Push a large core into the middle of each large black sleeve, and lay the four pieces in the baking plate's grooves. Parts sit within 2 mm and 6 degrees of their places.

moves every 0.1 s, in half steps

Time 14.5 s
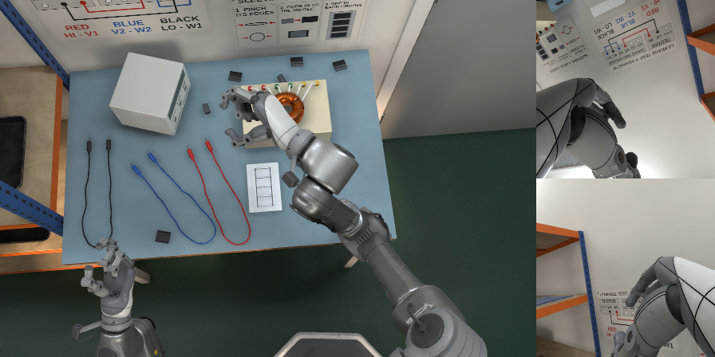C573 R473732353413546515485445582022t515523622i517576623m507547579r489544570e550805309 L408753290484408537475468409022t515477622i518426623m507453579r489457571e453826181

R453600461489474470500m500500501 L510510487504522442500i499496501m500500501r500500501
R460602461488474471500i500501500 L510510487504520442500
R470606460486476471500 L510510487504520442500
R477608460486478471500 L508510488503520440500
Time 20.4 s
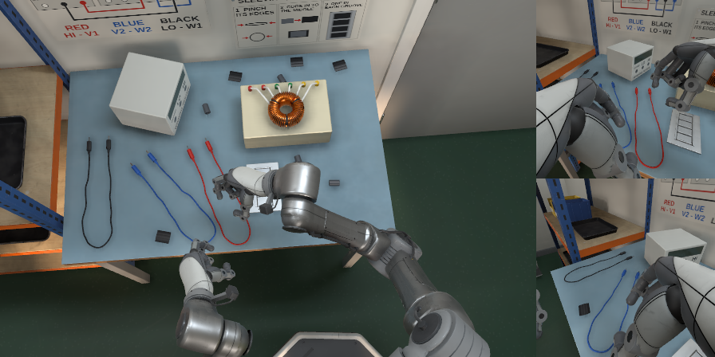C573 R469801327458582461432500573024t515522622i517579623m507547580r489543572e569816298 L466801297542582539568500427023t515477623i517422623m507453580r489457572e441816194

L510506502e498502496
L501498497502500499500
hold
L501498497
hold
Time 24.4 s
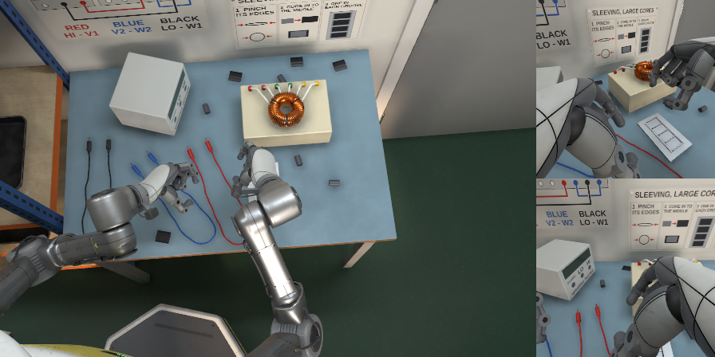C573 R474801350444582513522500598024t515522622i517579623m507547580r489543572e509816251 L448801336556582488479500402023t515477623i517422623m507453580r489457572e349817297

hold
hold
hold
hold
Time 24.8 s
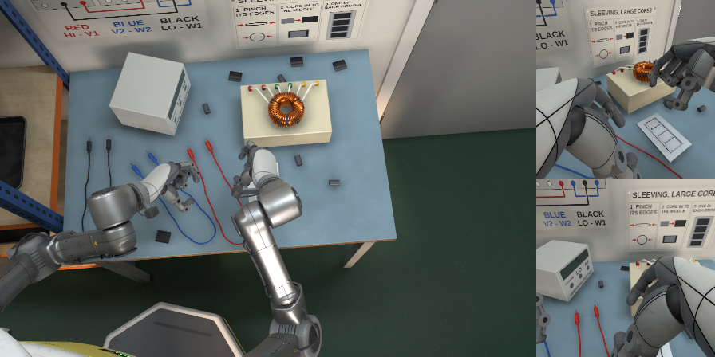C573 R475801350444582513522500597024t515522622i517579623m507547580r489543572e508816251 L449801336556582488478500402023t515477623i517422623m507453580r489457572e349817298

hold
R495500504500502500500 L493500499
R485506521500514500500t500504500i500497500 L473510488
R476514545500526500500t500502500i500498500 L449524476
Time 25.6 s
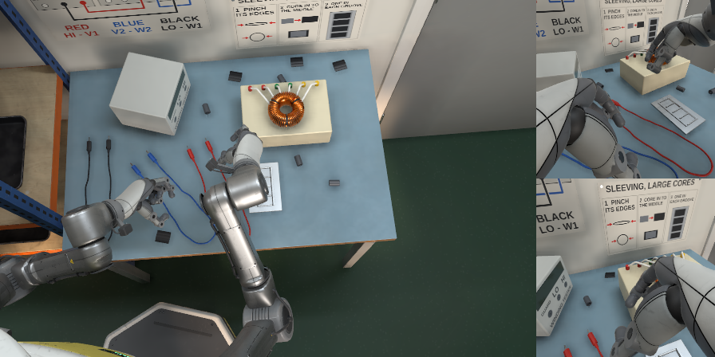C573 R467808369450581531554501584016t516528622i517574623m507547580r490543571e491819261 L430812328555583489479500402023t515477623i517422623m507453580r489457572e329823283

R454550587502550499500e473480550 L422566465501498502500
R456554586503550501500e479472559 L433560470
R455558584504548500500t500499500e478464566 L447550477499500503500
R456560581504546500500e475458574 L461538484
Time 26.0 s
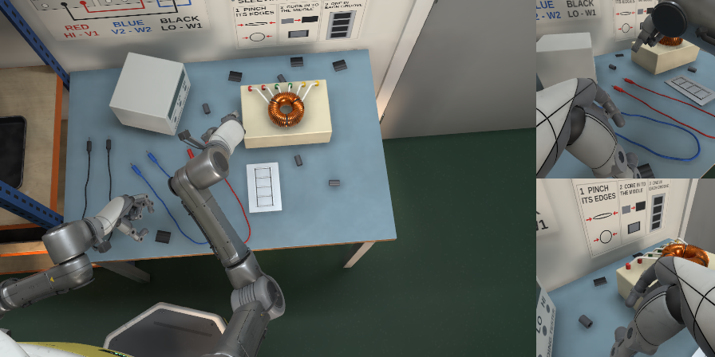C573 R458820388463581546579501561017t516528622i518575623m507547580r489543572e486814273 L416825322554583489480500402023t515477623i517422623m507453580r489457572e312823267

R462558575504542500500e468454574 L478520490
R469552565503538501500e460454569 L493506494
R477540549503530501500e453460554
R482528536502522499500
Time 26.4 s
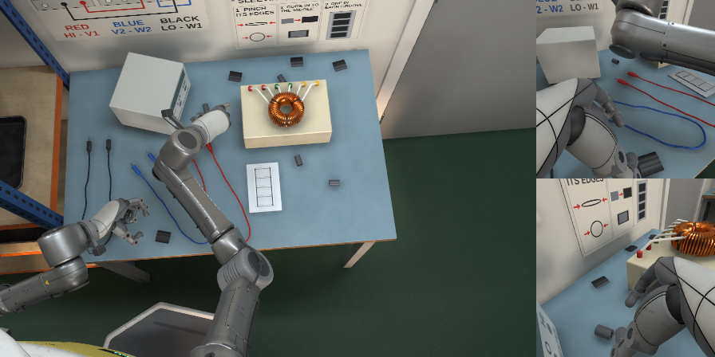C573 R451831403477580556592500538017t516527622i518575623m507547580r489543572e478805286 L413828322554583489480500402023t515477623i517422623m507453580r489457572e309823264

R490514517502512499500
hold
hold
hold
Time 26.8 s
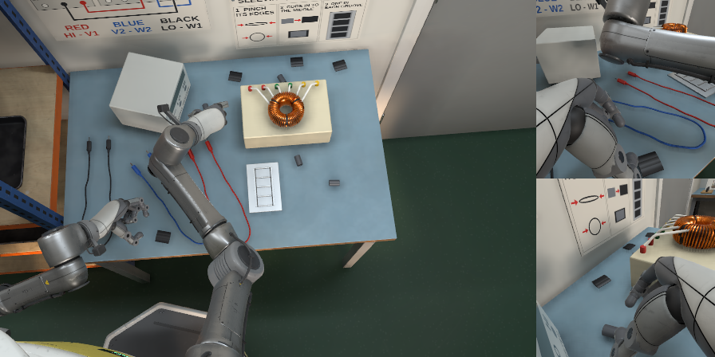C573 R450833405480579557594500534017t516527622i518575623m507547580r489543572e474803288 L413828321554583489480500402023t515477623i517422623m507453580r489457572e309822264

hold
hold
R502500499 L504498498
R504500500
hold
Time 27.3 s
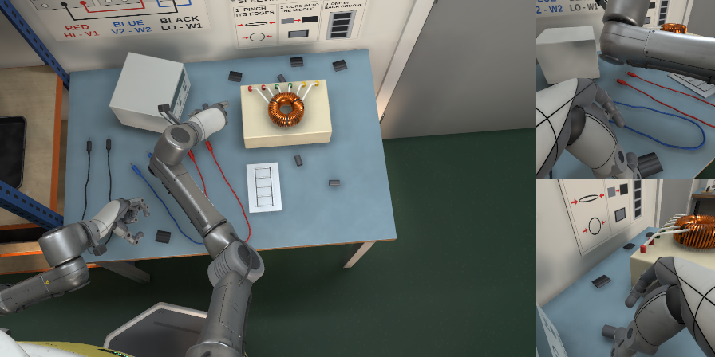C573 R451833405480579557594500534017t516527622i518575623m507547580r489543572e474803289 L413828322554583489480500402023t515477623i517422623m507453580r489457572e309822264

hold
hold
R496516506500502500500
R492536516
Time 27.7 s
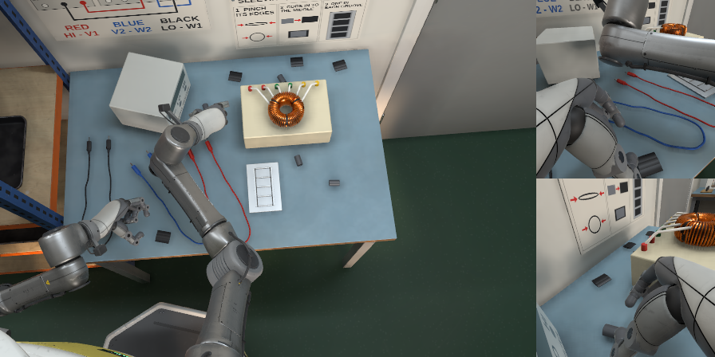C573 R450836407480580557594500533017t516527622i518575623m507547580r489543572e473803289 L413828321554583489480500402023t515477623i517422623m507453580r489457572e310822264

R491550519
R494548516501502502500
R499540507
R500528500
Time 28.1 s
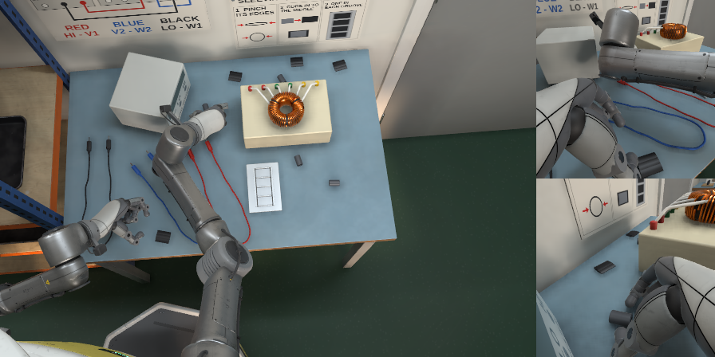C573 R449844410480579558595500532017t516527622i518575623m507547580r489543572e468802291 L413828322554583489480500402023t515477623i517422623m507453580r489457572e310822264

R501516497
hold
R503508497
Rt500502500i500497499m500500499r500500498
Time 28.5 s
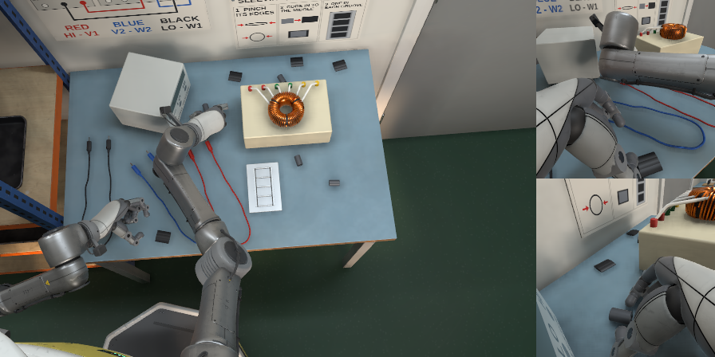C573 R448845410480579558595500532017t516528621i518575623m507547580r489543572e467802291 L413828321554583489480500402023t515477623i517422623m507453580r489457572e310822264

R503506497t500505500i500494499m500500496r500500497 L502502499t500498500i500502500
R503502497t500506499i500493498r500500497 L505518491t500496499i500503499m500500499r500500499
R503496497t500506500m500500497r500500497 L506532484t500499500i500501500m500500499
R505494496t500507499i500495499m500500497r500500497 L508536484m500501500e499506472
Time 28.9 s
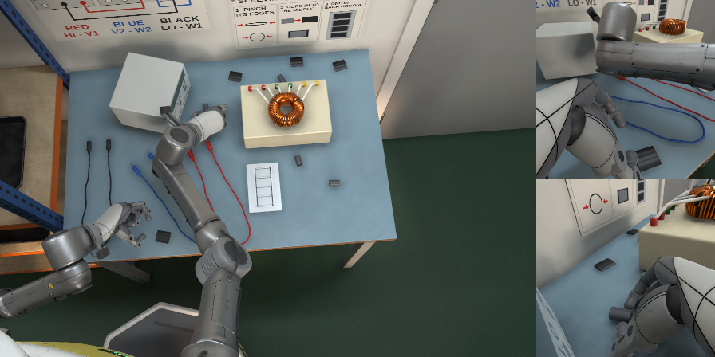C573 R448846410480579558595501532008t517533621i518569621m507547576r489543568e467802291 L414831320554583489480499402020t516474622i517424623m507453580r489457571e310823261

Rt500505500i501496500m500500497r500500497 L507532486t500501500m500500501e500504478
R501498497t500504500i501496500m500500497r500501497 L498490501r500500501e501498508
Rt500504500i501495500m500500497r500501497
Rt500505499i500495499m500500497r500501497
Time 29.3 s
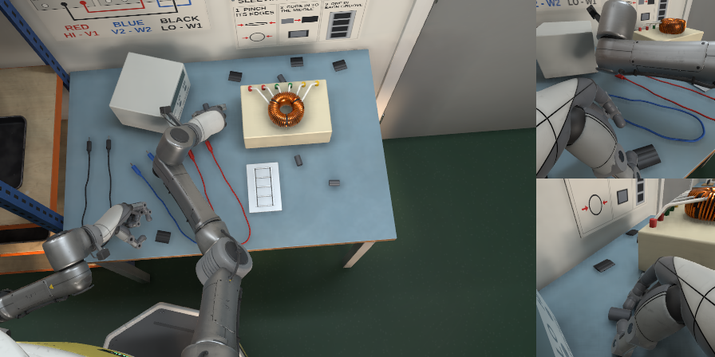C573 R449845410480579558595500532003t517537621i519566622m507547571r489544563e467802291 L414832320554583489480499402021t515475622i517423623m507453581r489457572e309823260

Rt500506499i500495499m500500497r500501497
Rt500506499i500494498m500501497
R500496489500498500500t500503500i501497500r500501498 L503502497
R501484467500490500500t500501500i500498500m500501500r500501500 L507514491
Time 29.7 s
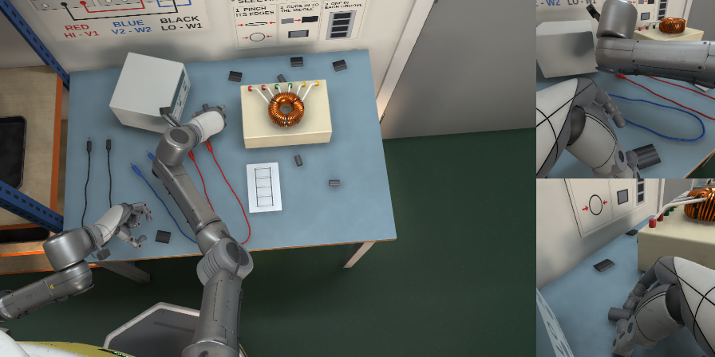C573 R448845408480579557594500533004t517537622i519566623m507548568r489546561e468802290 L414833320554583489480500402021t515475622i517423623m507453581r489457572e310823260

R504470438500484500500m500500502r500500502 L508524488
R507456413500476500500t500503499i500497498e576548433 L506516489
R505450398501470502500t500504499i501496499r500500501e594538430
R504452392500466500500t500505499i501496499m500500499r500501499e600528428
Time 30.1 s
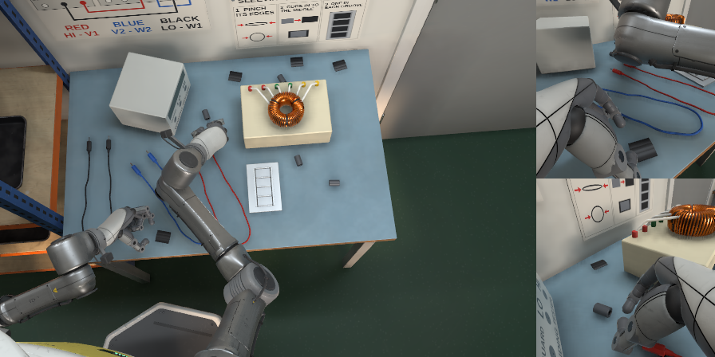C573 R449836390470579553587500549000t518540621i519562622m507548570r489546562e483811277 L415835318554583489480500402021t515475622i517423623m507453581r489457572e310824257

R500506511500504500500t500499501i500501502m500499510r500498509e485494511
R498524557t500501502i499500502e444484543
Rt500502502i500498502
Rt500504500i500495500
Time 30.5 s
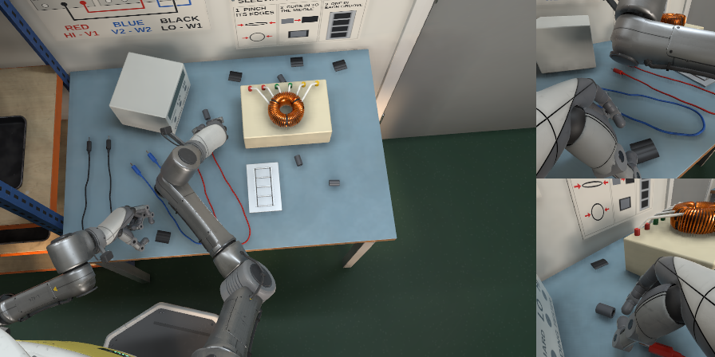C573 R448839395472579554589500545000t518542623i519561624m507546580r489544571e481811278 L414836319554583488480499402021t515475622i517423623m507453581r489457572e310824258

Rt501505500i501495500
Rt500498500i500500499
R505492502500508500500t499494500i499505500
R510486509500516500500t499490500i499508500
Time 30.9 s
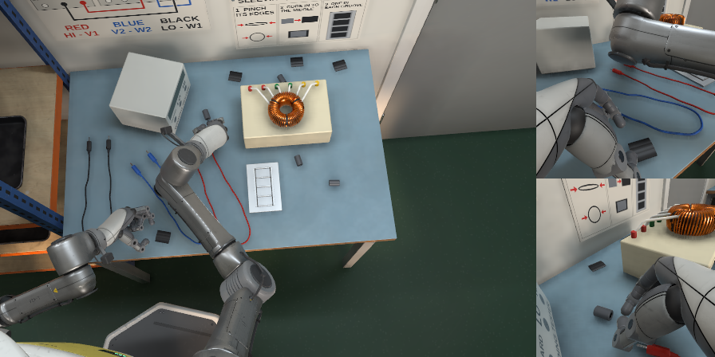C573 R449837395474579555591500542000t518540623i519562624m507547580r489544571e480811279 L415836318554583489480500402021t515475622i517423623m507453581r489457572e310824257

R513484510500518500500t498489500i498510500
R514488507499518498500t498489500i498511500
Ri499508500
R502496499
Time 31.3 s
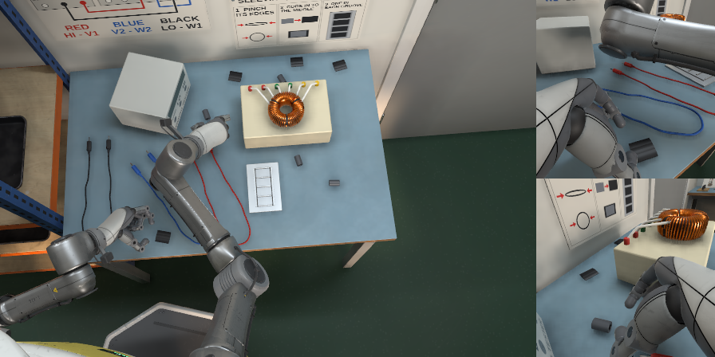C573 R451836397480579557594500533015t516529623i517573624m507547580r489544571e477809281 L415836318554583489480500402021t515475622i517423623m507453581r489457572e310824257

R501498497502502499500
hold
hold
R496508517
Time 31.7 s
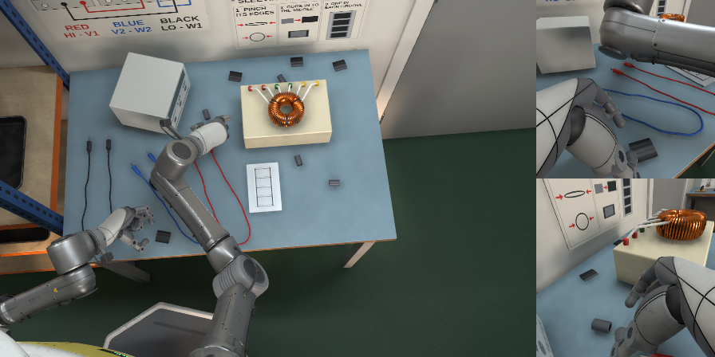C573 R451836397481579558595500532017t516527623i517575624m507547580r489544571e476809281 L415836318554583489480500402021t515475622i517423623m507453581r489457572e310824257

R489518535500498500500
R486530539
R488534529
R495532515
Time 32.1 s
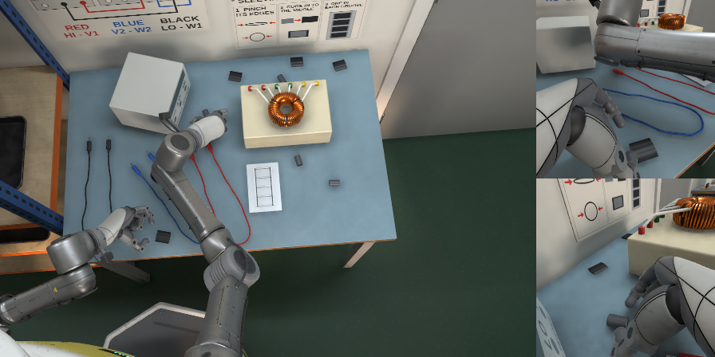C573 R449842404480579557594500533017t516527623i517575624m507547580r489544571e471806286 L415836318554583489480500402021t515475622i517423623m507453581r489457572e310824257

R497524503
R499514498
hold
hold
R502500499t500502500i500498500
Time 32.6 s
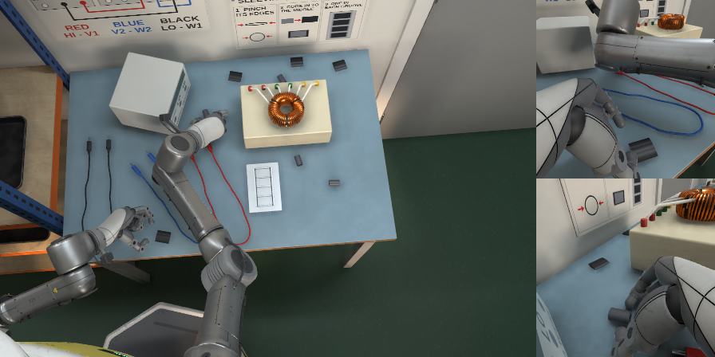C573 R449845405480579558594500533017t516528622i517575624m507547580r489544571e470806286 L415836318554583489480500402021t515475622i517423623m507453581r489457572e310824257

R503498501t501505500i501494500
hold
Rt501505500i501494500
R499496498t501505500i500494500
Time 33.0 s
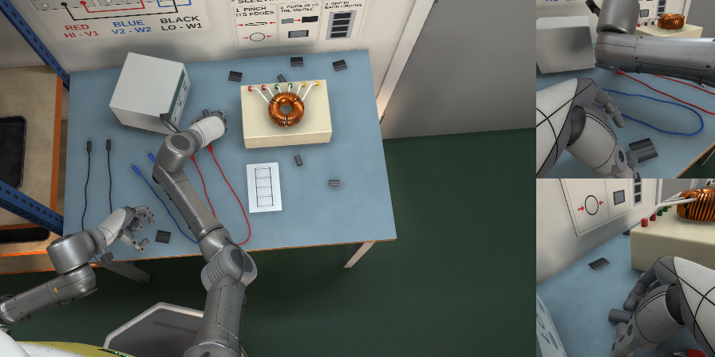C573 R449845405480579558594500533008t517533622i519568624m507547580r489544571e470806287 L415836318554583489480500402021t515475622i517423623m507453581r489457572e310824257

Rt501505500i500494500
Rt501505500i501494500
R501498497t500502499i500497498
Rt500505498i501495497m500500498r500500498
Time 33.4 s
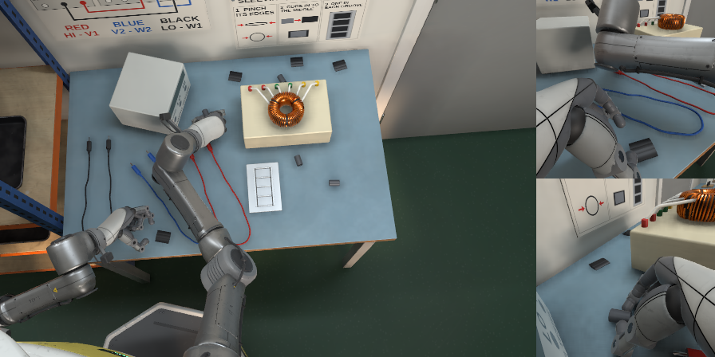C573 R449845405480579558594500533004t517535623i518565624m507547580r489544571e470806287 L415836318554583489480500402021t515475622i517423623m507453581r489457572e310824257

Rt500508497i501492495m500500496r500500497
R500494496t500508497r500500497
R502472488500496500500t500508498m500500497r500500497e519500499 L502498495
R503450475500490500500t500508497m500500497r500500497e538506488
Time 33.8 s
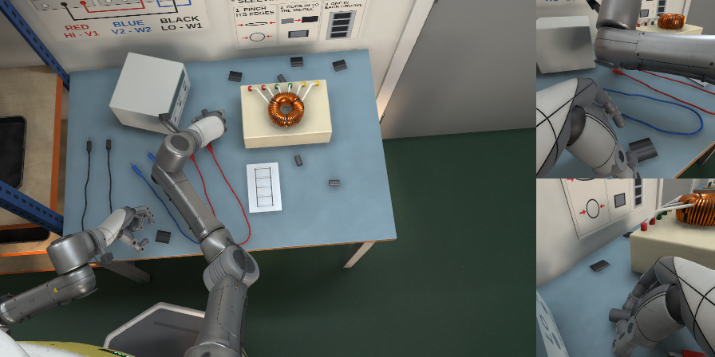C573 R449842404479579557594499535003t517536622i519564623m507547575r489544567e471806286 L415836318554583489480499402021t515475622i517423623m507453581r489457572e310824257

R506446441500478500500t500508498m500500497r500500497e568524460 L502498495503498501500
R507456408499464503500t500508497m500500497r500501497e598534435
R509466388498458501500t500508498m500500497r500501497e609534419
R508470386500454500500e606524416 L503498497
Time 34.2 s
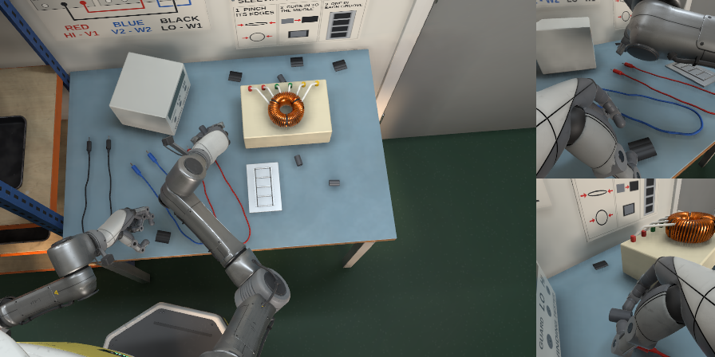C573 R449833385466579550583500556003t517536622i519564623m507547571r489545563e489812274 L415836318554584490481500402021t515475622i517423623m507453581r489457572e311824256

R505476387500454500500t500508498m500500497r500501497e599514417
R504480386500454500500e599502417
R503484384498454501500e598490418
R506488385499452503500t500508497m500501499r500501499e598480418
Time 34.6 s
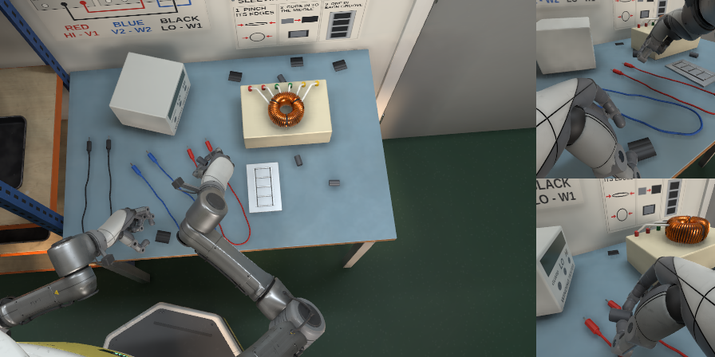C573 R450829361452579537561499579003t517536622i519564623m507547569r489546561e509813257 L415835318554584490481500402021t515475622i517423623m507453581r489457572e311824256

R504494386499452503500e597470420
R503498384498452501500e595460421
R503502384498454501500e589450423
R504506386499454503500e584442427
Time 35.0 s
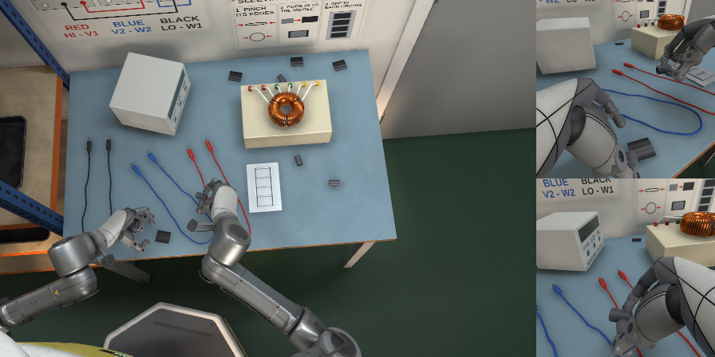C573 R450829340444580522536499593003t517536622i519564623m507548568r489546560e527806240 L415835318554584490481500402021t515475622i517423623m507453581r489457572e311824256

R501510395499456503500e575440436
R502510406498460501500e569434453
R500510424498468501500e557438470
R500508444501476502500e542452480
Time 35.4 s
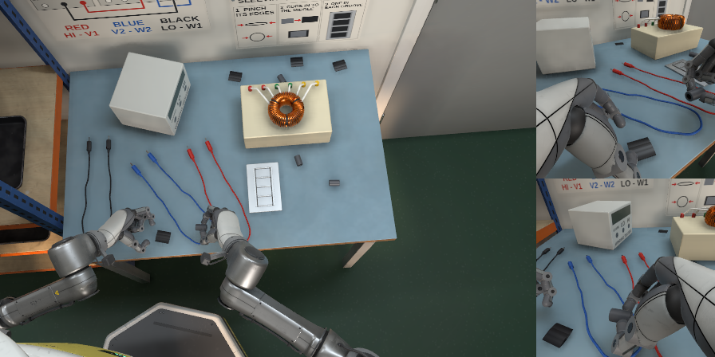C573 R450832319440580505508500600003t517536622i519564623m507548568r489546560e541795229 L415836318554584490481500402021t515475622i517423623m507453581r489457572e311824256

R500504470e522472491
R501500487498494501500e508488499
Re502494504
hold
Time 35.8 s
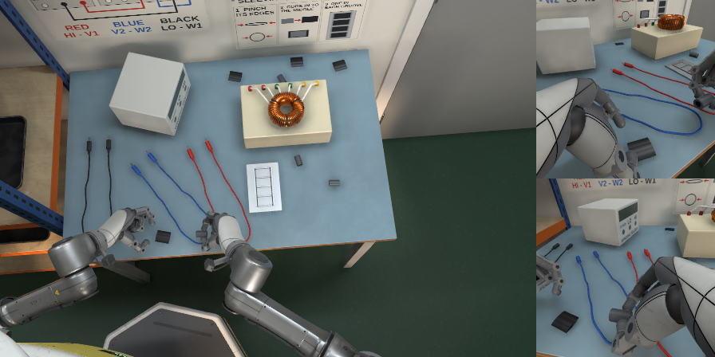C573 R450832316439579502504500600003t517536622i519564623m507548568r489546560e543791227 L415836318554584490481500402021t515475622i517423623m507453581r489457572e311825256

hold
hold
R497498499
R496498500 L497498497
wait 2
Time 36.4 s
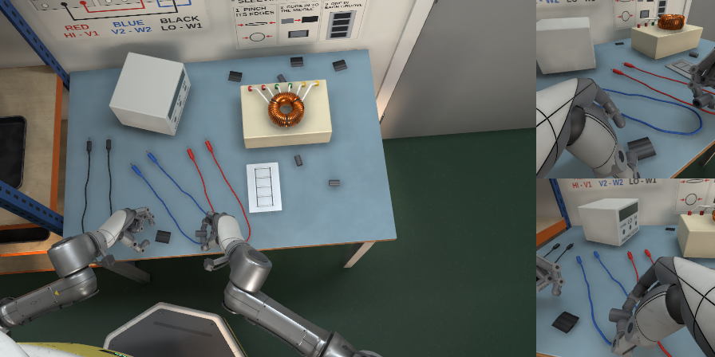C573 R450832316439579502504500600003t517536622i519564623m507548568r489546560e543791227 L415835317554584490481500402021t515475622i517423623m507453581r489457572e311824256

hold
L514512498
Rt500508498i501493498m500501499 L530524498500498500500
Rt500508498 L533534497
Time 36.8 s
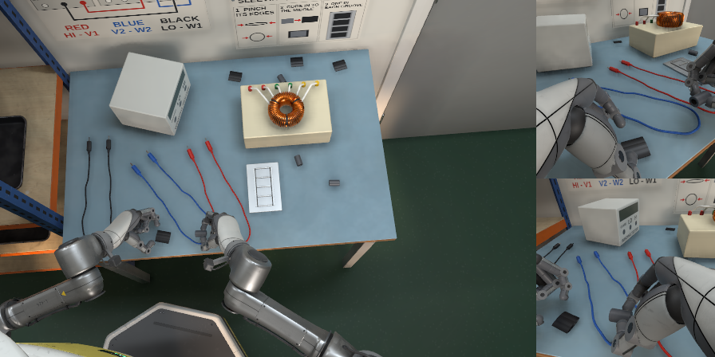C573 R450832316439579502504500600004t517536622i518565624m507548568r489546560e543791228 L419839317554584490482500402021t515475622i517423623m507453581r489457572e314826255

Rt500508497 L524538496499498498500
Rt500508497 L512534497499498498500
Rt500508497i501492496 L501526497
Rt500507498 L497514497
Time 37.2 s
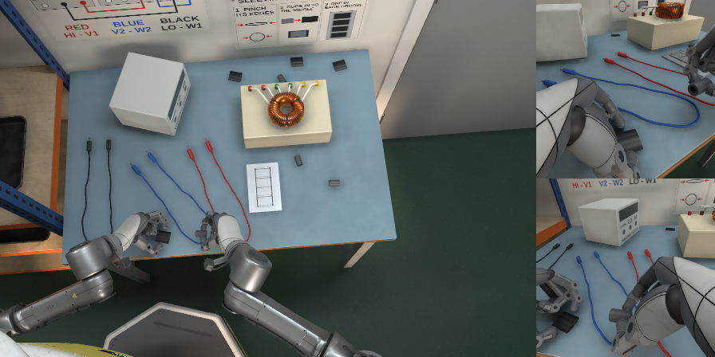C573 R450832316439579502504500600004t517537622i518565624m507549567r489546560e543791228 L422845317554583490482500402021t515475622i517423623m507453581r489457572e317827252

Rt500507498 L497504499
Rt500507498
Rt500508498
Rt500508498 Lt500499500i500502500
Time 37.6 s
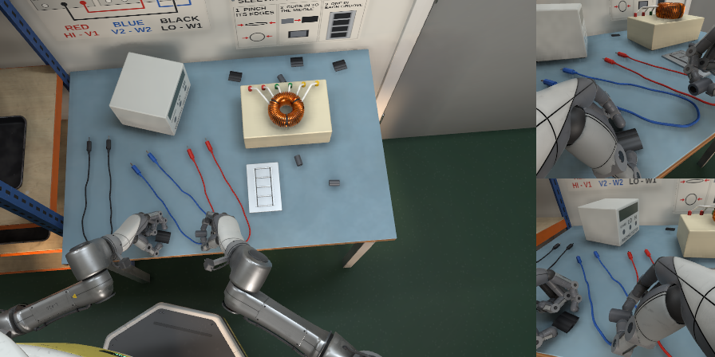C573 R450832316439579502504500600004t517536622i518564624m507549567r489546560e543791228 L422845317554583490483500402021t515475622i517423623m507453581r489457572e317827252

Rt500508498 L497500499t501495500i501505500
Rt500508497 L497496499t501492500i501508500
Rt500508497 Lt500496500i500504500
Rt500508497 L500494500t500497500i500503499m500500499r500500499
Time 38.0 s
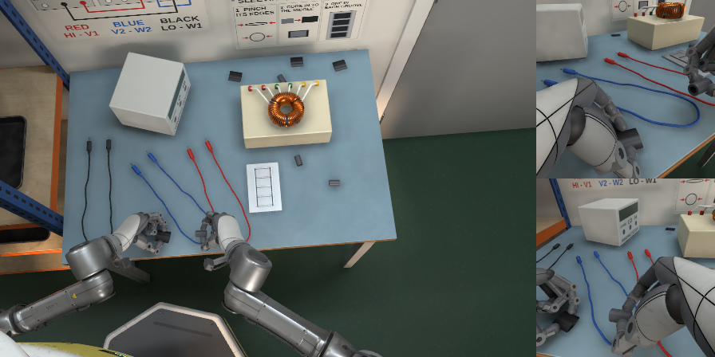C573 R450832316439579502504500600004t517536622i518564624m507549567r489546560e543791228 L421845317554583490483500402012t516470622i518429624m507453581r489457572e317827252

Rt500508498 L500494500t500495499i501506498m500500496r500500497
Rt500508498 L499494498t500493498i501508497
Rt500508498 L497494499t500493498m500500496r500500497
R495500498t500508497 Lt500494499i501506499m500500497r500500497
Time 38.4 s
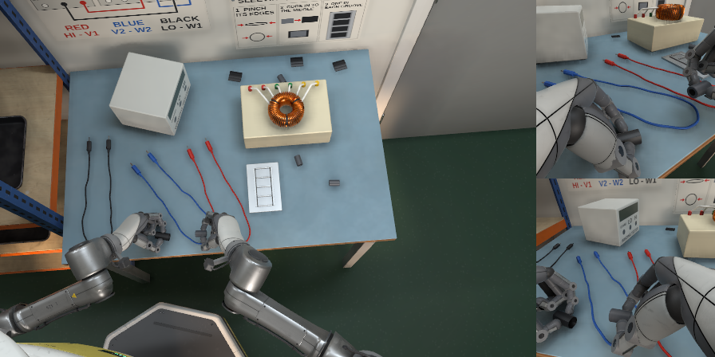C573 R450832316439579502504500600004t517536622i518564624m507549567r489546560e543791228 L421844317554583490483500402004t517464621i519435621m507453576r489457568e317827252

R476502499500500506500t500508497 L497496499t500495500m500500497r500500497
R452506501502500514500t500508497 L497496497t500496500i501504500m500500497r500500497
R432516503502500521500t500508498 L490490498500496489500t500496499m500500497r500499497
R424526504501500523500t500508498 L480484500497492477500t500499500i500501500m500500497r500499497
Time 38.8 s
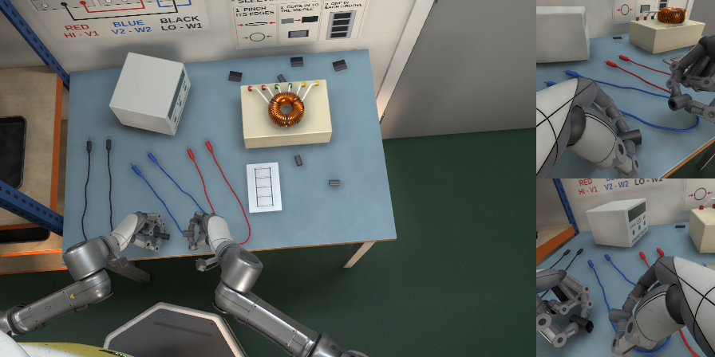C573 R439835317430572502503500600004t517536622i518564624m507549567r489546560e537799227 L421843317558581491484500401002t518463621i519436622m507453572r489456564e316827251

R429530502501500519500t500508498 L470486502496488465500t499500500m500499498r500499498e466490445
R442530501501502513500t500508497 L466494501496484458500i499500500m500499500r500499500e465488428
R454524500t500508497 L467504499496484460500t500498500i500501500m500500502r500500501
R469516498t500508497 L473508498498488468500t500498500m500500503r500500502
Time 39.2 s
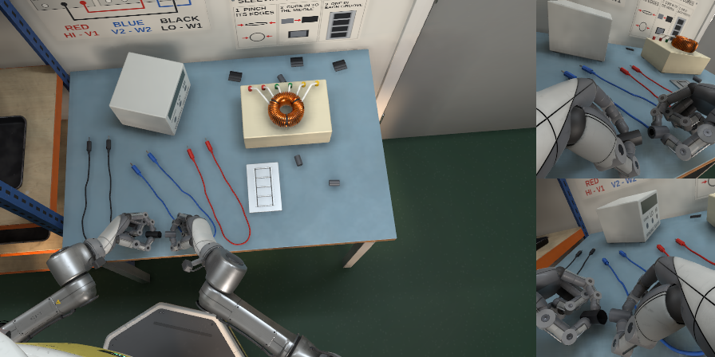C573 R429840317425566503504500600004t517536622i518564624m507549567r489546560e526810226 L416841318576565494493500400004t517464622i519435623m507452571r489455563e310825238

R484510498500500500500t500508498 L485506500499494483500
Rt500508498 Lt500499500m500500502r500500502
Rt500508498 Li500501500m500500502r500501502
Rt500508497 Lm500500503r500501503
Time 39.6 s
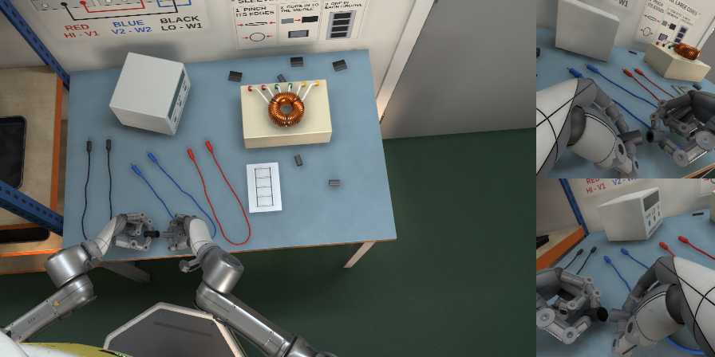C573 R427841318425566503504500600004t517536622i518564624m507549567r489546560e524812227 L414842318581559496495500400004t517464622i519435623m507453574r489456566e309824234

Rt500508497 Lt500499499
Rt500508497 Li500501500m500500502r500500502
Rt500508498 Lm500500502
Rt500508498 Lt500499500r500500501
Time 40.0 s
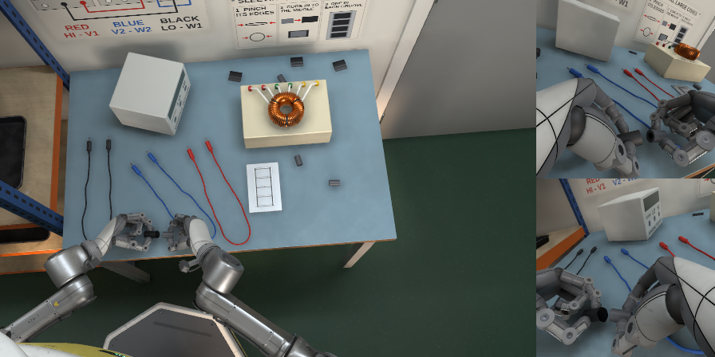C573 R427841317425566503504500600004t517536622i518564624m507549567r489546560e524812226 L414842318581559496496500400005t517465622i519434624m507453577r489456569e309824234

Rt500508498 Lr500500501
Rt500508497 Lm500500501
Rt500508497 Lt500499500r500500501
Rt500508497 Lm500500501
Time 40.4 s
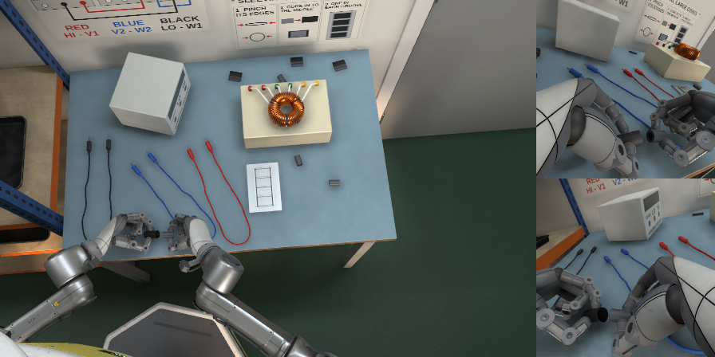C573 R427841317425566503504500600004t517536622i518564624m507549567r489546560e524812226 L414842318581559496496500400005t517465623i519434624m507453578r489456570e309824234

Rt499508498
Rt499508498
Rt499508498
R492498497500508500500t499508497
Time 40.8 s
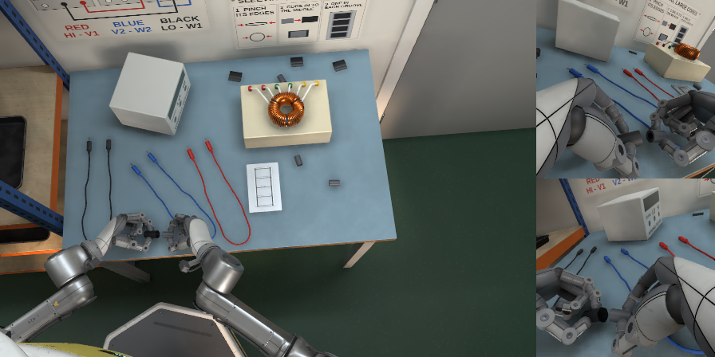C573 R427841318425566503504500600004t517536622i518564624m507549567r489546560e524812226 L414842318581559496496500400006t517465623i519434624m507453579r489456570e309824234

R485498495500516500500t499508497e460530473
R483498496500514500500t499508497e463528479
R486498497t499508498
R491500499t499508498 L499500498
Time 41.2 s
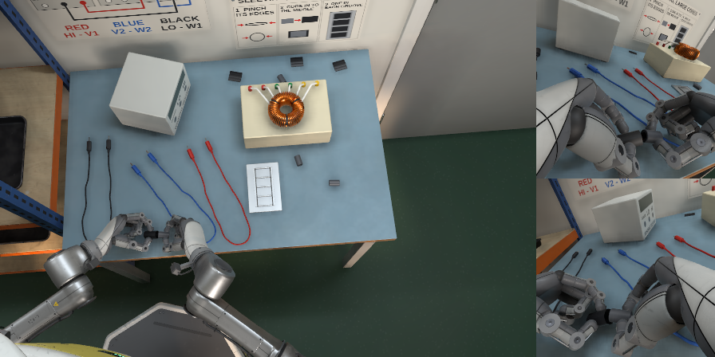C573 R424841317425566509512500599004t517536622i518564624m507549567r489546560e518817223 L414842318581559496496500400006t517465623i519434624m507453579r489456570e309824234

R496502500t499508498
R497504499t499508497
R497506497501500497500t499508497 L501498497502500504500
R499508498500500494500t499508497 L504498498501500513500
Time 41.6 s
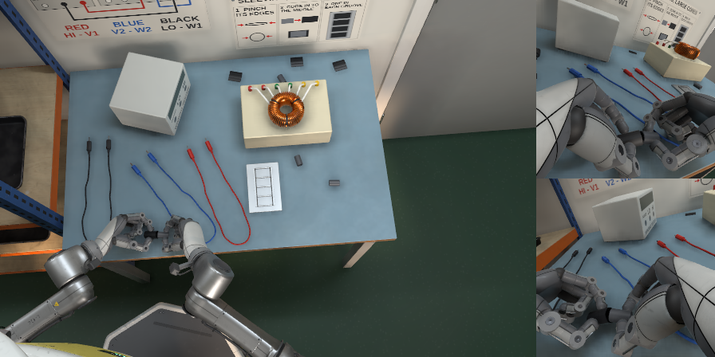C573 R423842317426567509512500599004t517536622i519564624m507549567r489546560e517817223 L414842318580560497496500400006t517465623i519434624m507453579r489456570e309824234

R499510498501500491500t499508497 L506500498500500522500
R500508500500500489500t499508498 L506502500501500528500
R499506498499500487500t499508498 L507502497502500532500
R499504498498500486500t499508498 L506500498502500532500
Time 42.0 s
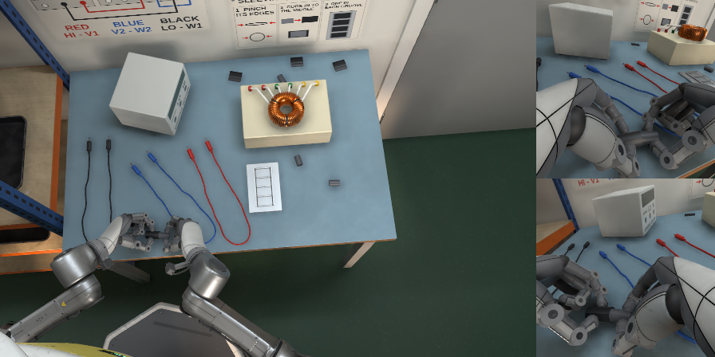C573 R424844317432573508512500599004t517536622i519564624m507549567r489546560e516818224 L415843318566575498496500400006t517465623i519434624m507453579r489456570e313826238

R497504497499500487500t499508497 L506502498502500530500
R495500498501500491500t499508497 L504502500500500522500
R493498499500500494500t499508497 L504500498499500513500
R491496499t499508497
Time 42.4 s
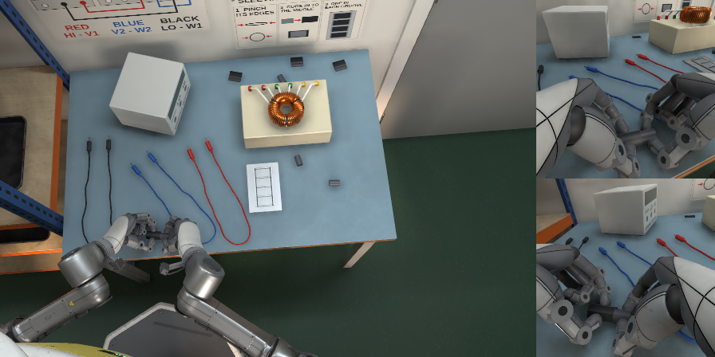C573 R423845317436577508512499599004t517536622i519564624m507549567r489546560e515818226 L415844318556583498496500400006t517466623i519434624m507453579r489456570e318828243

R491496499t499508498
R491498499t499508498 L499500498
R491498499t499508498
R495498498t499508497
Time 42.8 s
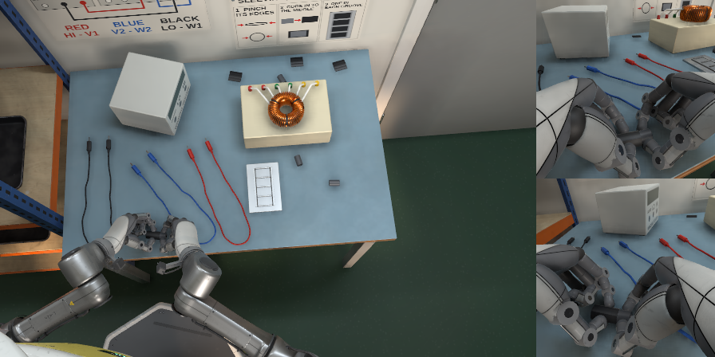C573 R421845318437577508512500599004t517536622i519564624m507549567r489546560e513819227 L415844318555583498496500400006t517466623i519434624m507453579r489456570e318828243

Rt499508497
Rt499508497
Rt499508497
Rt499506498i501494498
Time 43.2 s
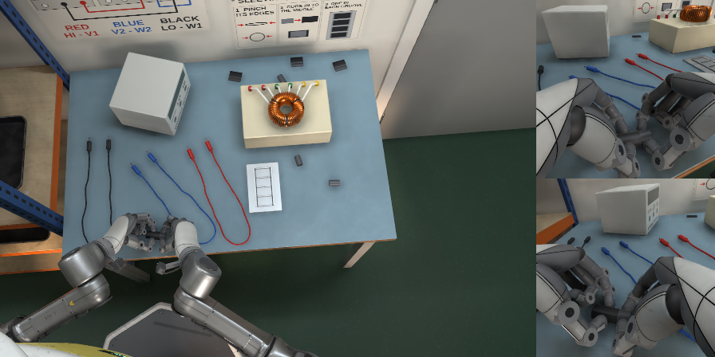C573 R421845317437577508512500599004t517536622i519564624m507549567r489546560e513819227 L415844318555583498496500400006t517466623i519434624m507453579r489456570e318828243

Rt500502499i501498499
Rt500499500i500501500
hold
Rt500499500
